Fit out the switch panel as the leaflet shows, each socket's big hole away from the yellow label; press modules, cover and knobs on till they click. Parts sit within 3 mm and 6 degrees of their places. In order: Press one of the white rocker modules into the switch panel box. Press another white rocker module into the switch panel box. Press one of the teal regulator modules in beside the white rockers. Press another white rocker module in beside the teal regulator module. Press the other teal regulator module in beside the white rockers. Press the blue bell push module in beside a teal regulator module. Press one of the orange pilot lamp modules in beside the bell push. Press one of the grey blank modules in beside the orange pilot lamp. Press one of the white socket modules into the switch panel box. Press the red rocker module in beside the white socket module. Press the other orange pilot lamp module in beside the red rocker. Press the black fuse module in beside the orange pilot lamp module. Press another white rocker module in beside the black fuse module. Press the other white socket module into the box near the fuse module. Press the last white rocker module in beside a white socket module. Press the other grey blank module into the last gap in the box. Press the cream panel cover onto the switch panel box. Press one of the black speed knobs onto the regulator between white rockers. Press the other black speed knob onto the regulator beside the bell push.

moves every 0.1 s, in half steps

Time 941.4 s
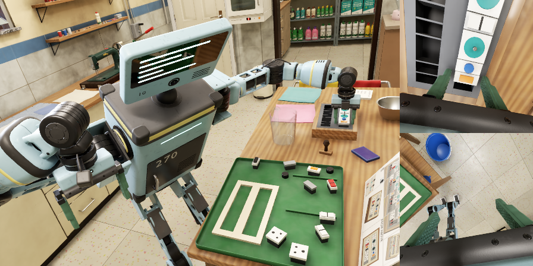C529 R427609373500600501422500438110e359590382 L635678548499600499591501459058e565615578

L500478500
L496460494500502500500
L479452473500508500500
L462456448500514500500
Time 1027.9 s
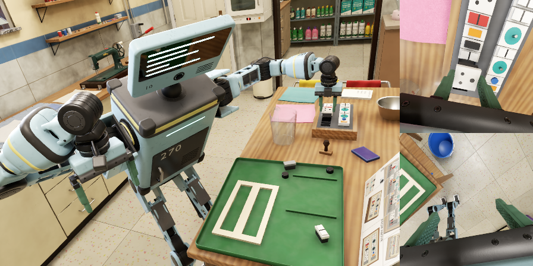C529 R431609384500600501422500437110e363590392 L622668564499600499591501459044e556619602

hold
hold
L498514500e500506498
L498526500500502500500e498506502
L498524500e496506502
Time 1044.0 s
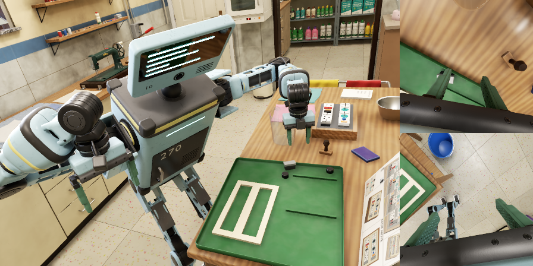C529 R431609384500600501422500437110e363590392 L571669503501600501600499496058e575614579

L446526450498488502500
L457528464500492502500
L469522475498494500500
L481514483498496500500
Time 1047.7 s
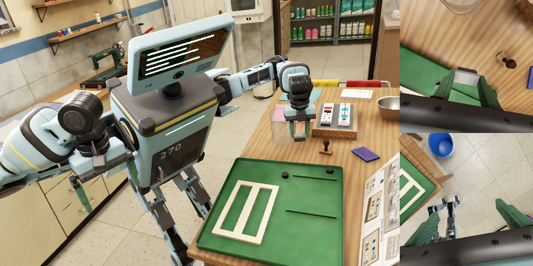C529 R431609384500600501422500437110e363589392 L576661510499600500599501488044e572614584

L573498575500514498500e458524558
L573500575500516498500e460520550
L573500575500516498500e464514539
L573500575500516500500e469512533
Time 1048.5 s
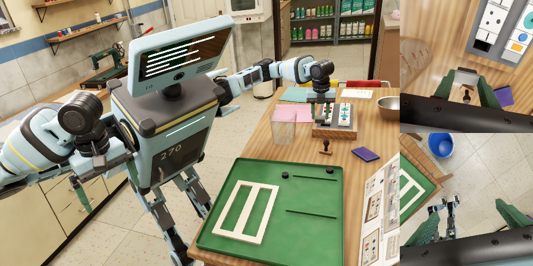C529 R431609384500600501422500437110e363590392 L607663541498600499594501466044e559620600

L552524556502512500500
L540524544502510500500
L531520529500508498500
L519514517500504498500
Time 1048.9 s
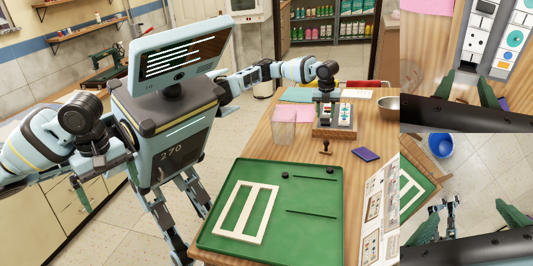C529 R431609384500600501422500437110e363590392 L615668550498600499591501460044e558620601

L510508510
L504504504
hold
L500500500500502500500
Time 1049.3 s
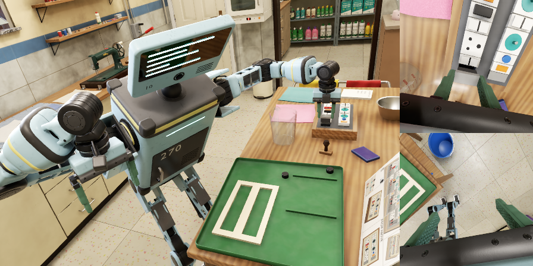C529 R431609384500600501422500437110e363590392 L616668551498600499591501459044e558620601

hold
L500500500500500500500
L500502500
L502512500
L502522500
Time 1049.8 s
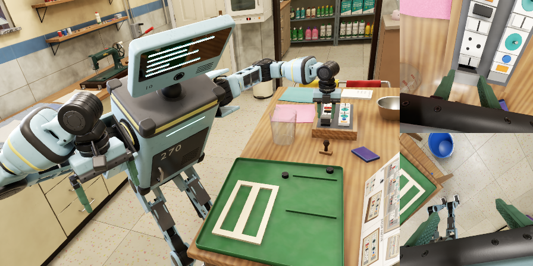C529 R431609384500600501422500437110e363590392 L616669551498600499591501459044e558620601

L500522500
L500516500
L500514500
L500516500
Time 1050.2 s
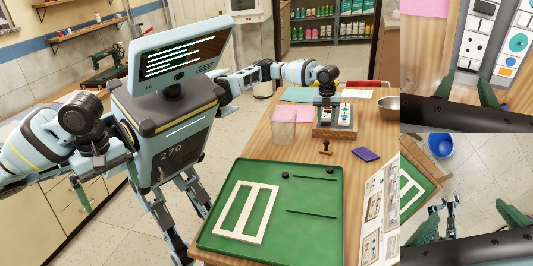C529 R431609384500600501422500437110e363590392 L616673551498600499591501459044e558620601

L500518500
L500518500
L500514500
L500508500502500500514
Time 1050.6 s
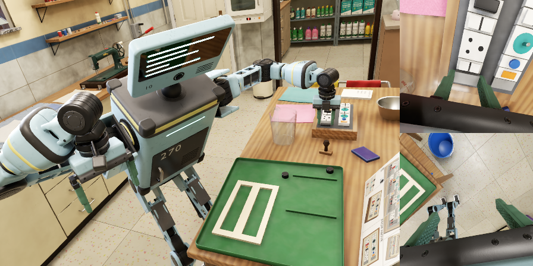C529 R431609384500600501422500437110e363590392 L616677551498600499591501459044e558620601

L500504500502500500509
hold
hold
hold
L500498500
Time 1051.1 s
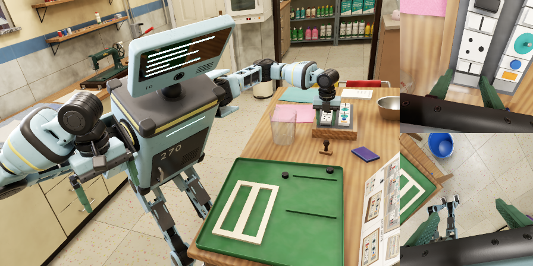C529 R431609384500600501422500437110e363590392 L616677551498600500591502459053e558620601

L500496500
L500496500
L500496500
hold
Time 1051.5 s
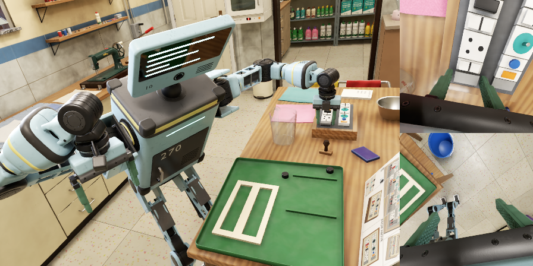C529 R431609384500600501422500437110e363590392 L616676551498600500591502459053e558620601

L500500500500500500460
L500500500500500500460
L500500500500500500460
L500500500500500500490
L500506500500500500490
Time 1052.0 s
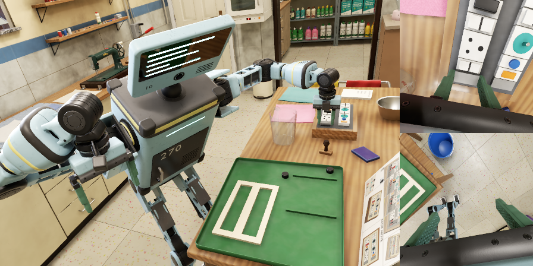C529 R431609384500600501422500437110e363590392 L616676551498600500591501459044e558620601

L500516502500500500490
L500524502
L500526502e500508498
L500516500
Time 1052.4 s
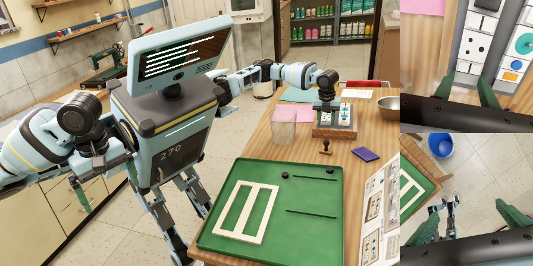C529 R430609384500600501422500437110e363590392 L616678551499600500591501459044e558620601

L500504502
L500498502
hold
hold
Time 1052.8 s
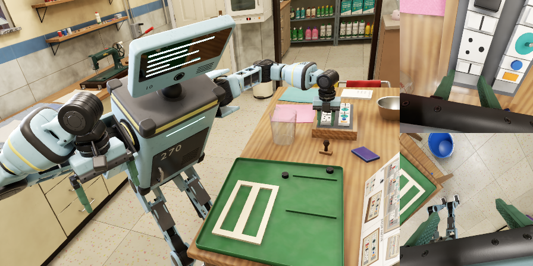C529 R431609384500600501422500437110e363590392 L616678551499600500591501459044e558621601

L500496500502500500514
L500496500502500500509
L500498500500500500500
hold
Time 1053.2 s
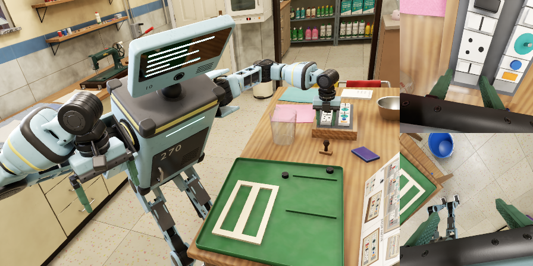C529 R431609384500600501422500437110e363590392 L616678551499600500591501459053e558621601

L500498500
L500478500
L494456494
L475450471
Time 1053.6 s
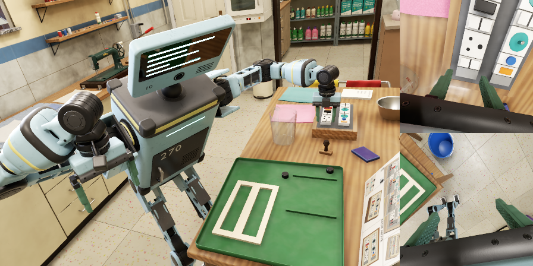C529 R431609384500600501422500437110e363590392 L615671550499600500591501459053e558620601

L452458446500500500491
L437472429
L427488421e513498486
L425496417e519500481
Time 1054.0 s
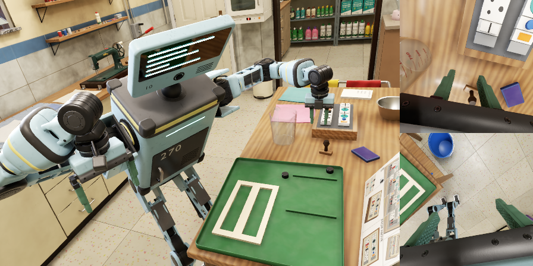C529 R431609384500600501422500437110e363590392 L601666534499600501591501459044e560619599

L423500417
L423502419498500502500
L423502417
L423500417
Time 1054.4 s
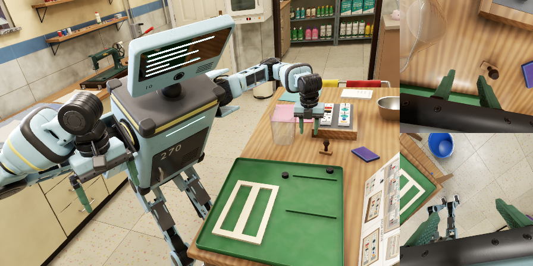C529 R431609384499600501422500437110e363590392 L585667517499600501591501459044e566617592

L423500419
L423500419
L423500417
Re500500500 L423500417e544476412
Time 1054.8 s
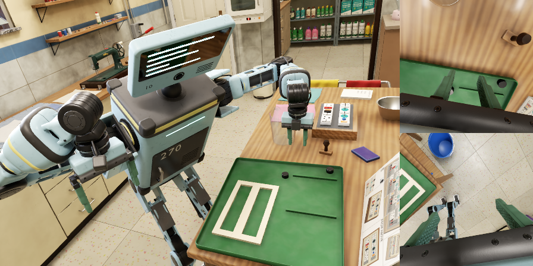C529 R431609384499600501422500437110e363590392 L568667499499600501591501459044e576614578

L423500419e538472403
L423500421498500500500e534476397
L419500423e526476391
L417500425
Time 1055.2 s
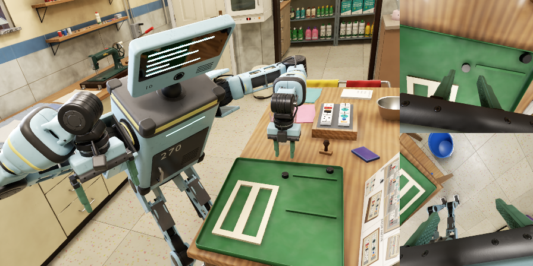C529 R431609384500600501422500437110e363590392 L552667482500600501591500459044e583608555

L417500427
L415502429
L415502431e489484377
L415510431498502502500e481488381
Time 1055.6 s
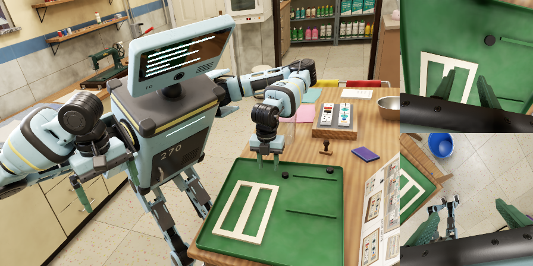C529 R431609384499600501422500437110e363590392 L534667467500600501591500459044e583605528

L419520433e473496385
L426530439e468510397
L440532448
L455530462
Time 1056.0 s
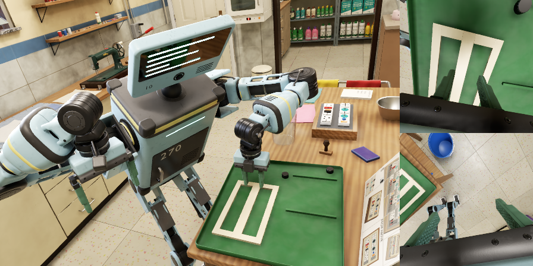C529 R431609384500600501422500437110e363590392 L519673454500600500591500458044e577606505

L469524473
L479516483
L488510490
hold
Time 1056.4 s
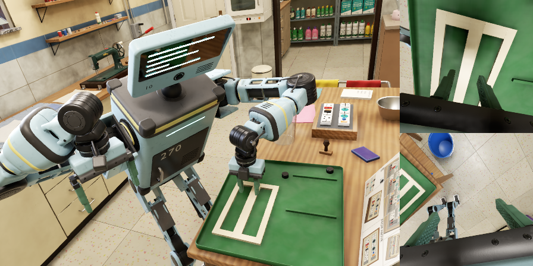C529 R431609384500600501422500437110e363590392 L515676451500600500591500459044e574608499

hold
L500500500
hold
L500504500
L500522500502500500500
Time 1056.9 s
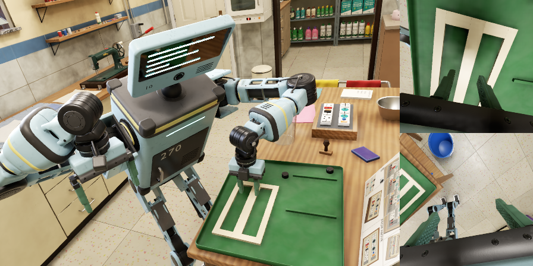C529 R431609384500600501422500437110e363590392 L515677451500600500591500459044e574609499

L500540500502500498500
L500546500502500498500
L500542500
L500528500
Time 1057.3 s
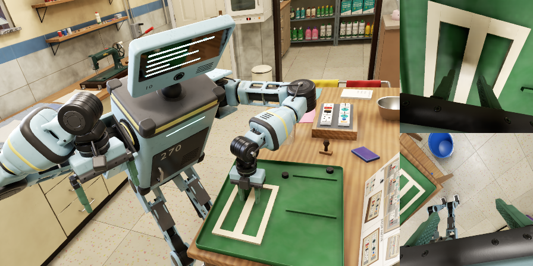C529 R431609384500600501422500437110e363590392 L515686451501600502591500459044e573614497

L500514500
L500506500e498496498
hold
hold
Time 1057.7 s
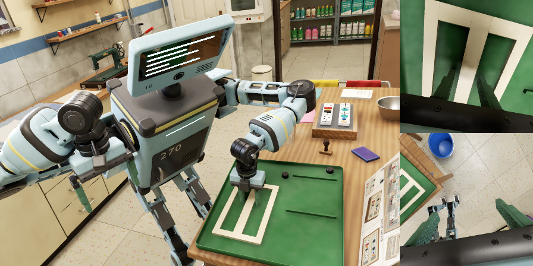C529 R431609384500600501422500437110e363590392 L515688451501600501591500459044e573614497

L500500502500500500460
L500500502500500500460
L500500500500500500460
hold
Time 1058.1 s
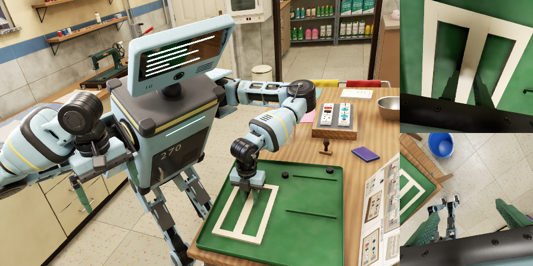C529 R431609384500600501422500437110e363590392 L515688451501600501591500459028e573614497

hold
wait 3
L500476500
L500448500
L502422500
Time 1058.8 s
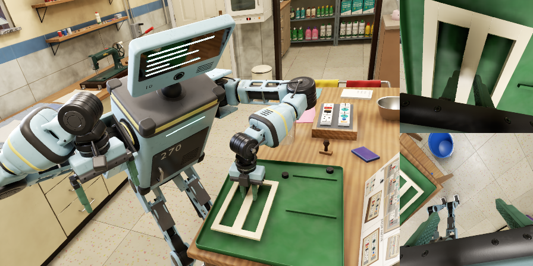C529 R431609384500600501422500437110e363590392 L515680451501600502591500458028e573612497

L510408504
L537414518e520452547
L567434533e531464577
L588460544e538486598
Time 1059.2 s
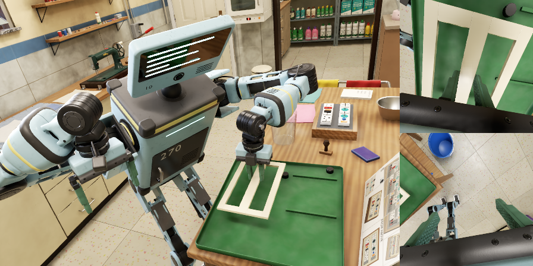C529 R431609384500600501422500437110e363590392 L525664456501600501591500458028e577602507

L598480548e536498608
L600494552e528508607
L600500552e522512609
L600498554
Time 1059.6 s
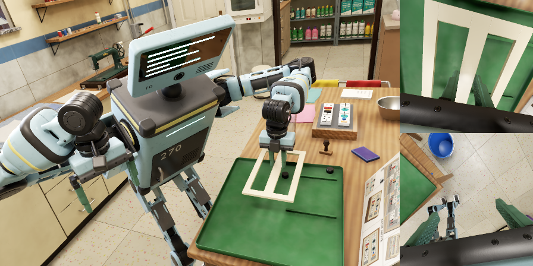C529 R431609384500600501422500437110e363590392 L546663467500600501591501458028e584604531

L600500556
L598502558
L598498560
L596498562
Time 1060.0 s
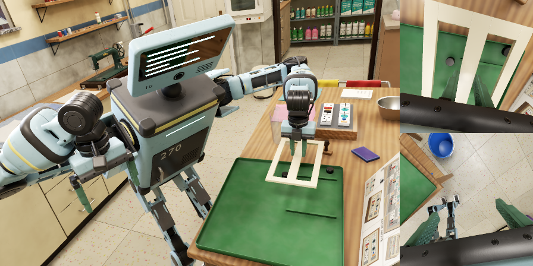C529 R431609384500600501422500437110e363590392 L567663480500600501591501458028e584608552

L594500564
L591500566
L589498570
L587498574500498498500
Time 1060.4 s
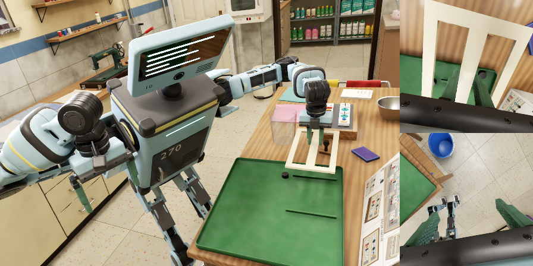C529 R431609384500600501422500437110e363590392 L587663495499600501591501458028e580612569

L585500575
L583500579
L579498581
L573498585
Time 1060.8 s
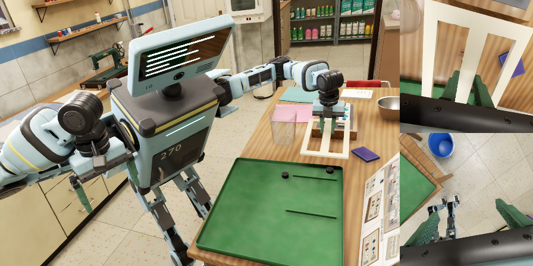C529 R431609384500600501422500437110e363590392 L604663512499600501591501459028e574614581

L568498589
L562500595
L558498598e472512537
Re502504498 L554498600e475516535
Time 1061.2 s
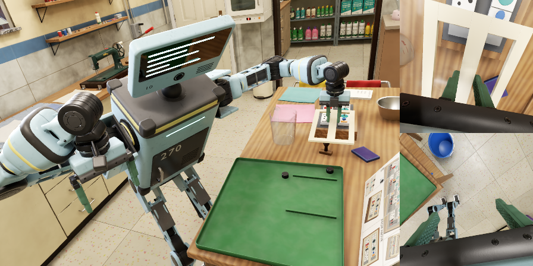C529 R431609384499600501422500437110e363590392 L617663532499600500591501459028e568616590

L550498602
L548498602502500500500
L548502604
L550504600
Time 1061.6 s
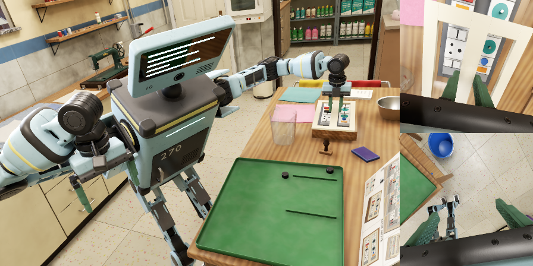C529 R431609384500600501422500437110e363590392 L627663554499600501591502459028e564618595

L548508600
L542514590
Re500498500 L537522576e502506498
L528524555
